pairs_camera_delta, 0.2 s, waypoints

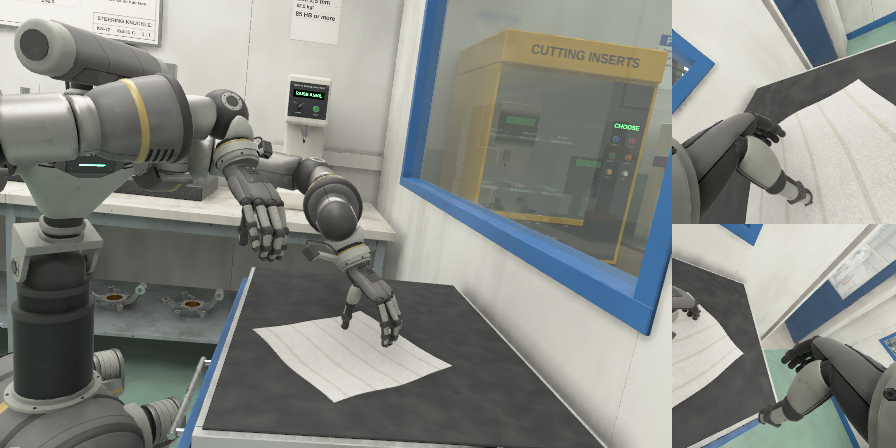R -110 31 679, -12 97 20, 71 22 -67, 64, tips 13 1 104, 18 77 105, 3 78 105, -10 78 102, -24 80 90. L 52 187 825, -11 98 19, -79 -20 58, 74, tips 13 4 105, 18 -83 105, 3 -83 106, -10 -84 102, -23 -83 88. Camera 383, 12 -97 -20

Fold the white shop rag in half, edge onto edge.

R: position x=+31 y=+42 z=+3 rotation rx=-0.5 ry=+2.5 rz=+0.0 grip=-4 thumb thumb_x=+0 thumb_y=+7 thumb_z=+0 index index_x=+0 index_y=-2 index_z=+0 middle middle_x=+0 middle_y=-3 middle_z=+0 ring ring_x=+0 ring_y=-6 ring_z=+0 little little_x=+0 little_y=-6 little_z=+2 | L: position x=+31 y=-5 z=-4 rotation rx=-0.5 ry=+4.2 rz=+0.8 grip=-18 thumb thumb_x=-1 thumb_y=-10 thumb_z=+0 index index_x=+0 index_y=+11 index_z=+0 middle middle_x=+0 middle_y=+11 middle_z=+0 ring ring_x=+0 ring_y=+11 ring_z=+0 little little_x=+0 little_y=+5 little_z=+3
